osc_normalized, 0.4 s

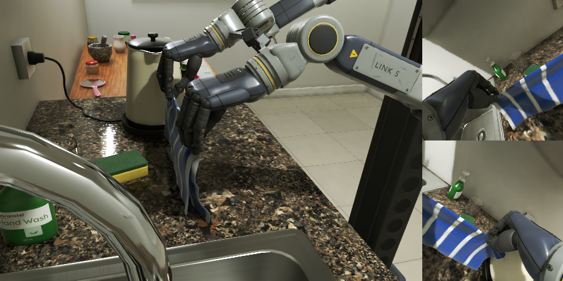R 651 109 148, 33 1 -94, 94 2 33, 0, tips 15 39 125, 22 50 125, 4 47 125, -12 47 122, -28 49 109. L 647 328 149, 34 0 -94, -94 -2 -34, 0, tips 15 -44 125, 23 -54 127, 2 -48 125, -12 -47 122, -28 -49 109. Camera 745 806 413, -23 -85 -48, -97 24 3

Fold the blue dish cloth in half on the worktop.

[0.008, 0.000, 0.003, 0.009, -0.015, -0.006, 1.00, 0.000, 0.000, 0.000, 0.000, 0.000, 0.000, 0.000, 0.000, 0.000, 0.000, 0.000, 0.000, 0.000, 0.000, 0.000, 0.008, -0.002, 0.002, 0.000, 0.000, 0.000, 1.00, 0.000, 0.000, 0.000, 0.000, 0.000, 0.000, 0.000, 0.000, 0.000, 0.000, 0.000, 0.000, 0.000, 0.000, 0.000]
